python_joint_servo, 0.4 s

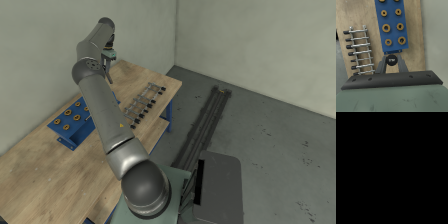R joints 39 69 -59 45 -109 -98 32, 470 -533 281, 24 28 -93, 94 -32 15, 29. Torso joints 584. Base. Camera -50 77 827, 14 -58 -80, -97 -24 0
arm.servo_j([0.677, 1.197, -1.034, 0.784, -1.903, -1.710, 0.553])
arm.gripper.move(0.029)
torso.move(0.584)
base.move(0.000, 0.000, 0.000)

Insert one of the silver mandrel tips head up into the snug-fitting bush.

arm.servo_j([0.635, 1.176, -1.027, 0.785, -1.844, -1.686, 0.903])
arm.gripper.move(0.000)
